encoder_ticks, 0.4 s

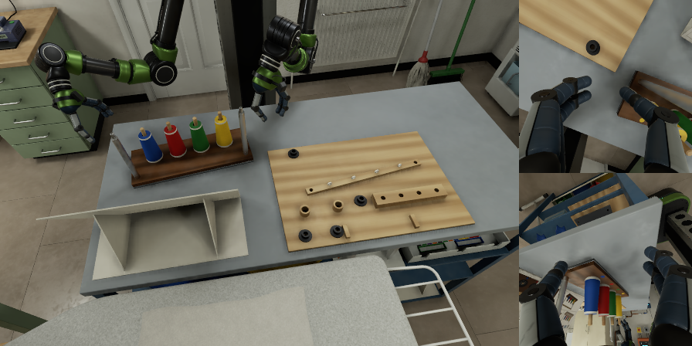R joints 70 21 103 46 -104 159, 346 -602 96, 14 39 -91, -94 33 0, 110, tips 0 -65 146, 12 62 147, -12 63 147. L joints -31 17 122 17 -100 143, 496 -36 150, 23 7 -97, 30 -95 0, 40, tips 0 29 145, 12 -28 146, -12 -28 146. Torso joints 597. Base. Camera 1207 -209 813, -59 10 -80, 21 98 -4
2840,2282,3220,2575,865,3854,110,0,-65,146,12,62,147,-12,63,147,1698,2242,3440,2244,912,3669,40,0,29,145,12,-28,146,-12,-28,146,597,0,0,2048

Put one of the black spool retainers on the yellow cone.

2840,2282,3220,2575,865,3854,110,0,-65,146,12,63,147,-12,63,147,1815,2248,3331,2334,948,3626,39,0,29,145,12,-27,147,-12,-28,146,597,0,0,2048
